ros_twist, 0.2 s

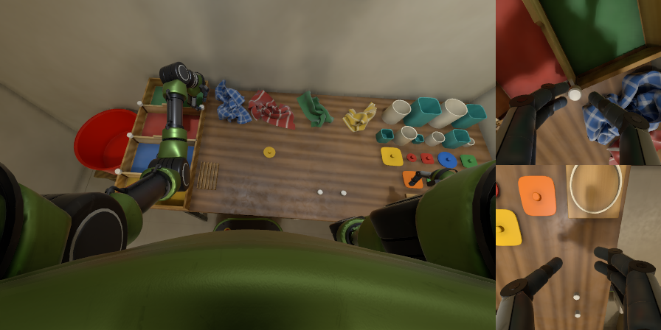R 259 -610 127, 0 0 -100, -100 -2 0, 45, tips 0 -32 146, 12 30 147, -12 30 147. L 680 213 93, 3 3 -100, 83 -56 1, 28, tips 0 23 145, 12 -22 147, -12 -23 146. Base. Head 0 69. Camera 89 -1 836, 36 0 -93, 0 -100 0

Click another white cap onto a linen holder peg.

right_twist: {linear: {x: 0.000, y: 0.000, z: 0.000}, angular: {x: 0.00, y: 0.00, z: 0.00}}
right_gripper: {position: 0.045}
right_thumb: {thumb_x: 0.000, thumb_y: 0.000, thumb_z: 0.000}
right_index: {index_x: 0.000, index_y: 0.000, index_z: 0.000}
right_middle: {middle_x: 0.000, middle_y: 0.000, middle_z: 0.000}
left_twist: {linear: {x: 0.000, y: 0.001, z: -0.013}, angular: {x: 0.00, y: 0.00, z: 0.00}}
left_gripper: {position: 0.028}
left_thumb: {thumb_x: 0.000, thumb_y: 0.000, thumb_z: 0.000}
left_index: {index_x: 0.000, index_y: 0.000, index_z: 0.000}
left_middle: {middle_x: 0.000, middle_y: 0.000, middle_z: 0.000}
cmd_vel: {linear: {x: 0.000, y: 0.000}, angular: {z: 0.00}}
head: {pan: 0.00, tilt: 0.00}
